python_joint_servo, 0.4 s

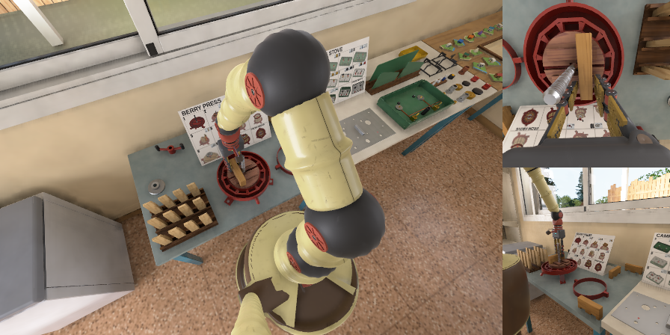R joints -9 5 38 106 0 30 4, 478 69 906, 0 0 -100, -8 100 0, 35. Torso joints 234. Base. Camera 36 168 1706, 44 -18 -88, -38 -93 0
arm.servo_j([-0.152, 0.095, 0.660, 1.859, -0.002, 0.523, 0.069])
arm.gripper.move(0.035)
torso.move(0.234)
base.move(0.000, 0.000, 0.000)

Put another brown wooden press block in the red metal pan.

arm.servo_j([-0.139, 0.022, 0.597, 1.873, -0.003, 0.644, 0.104])
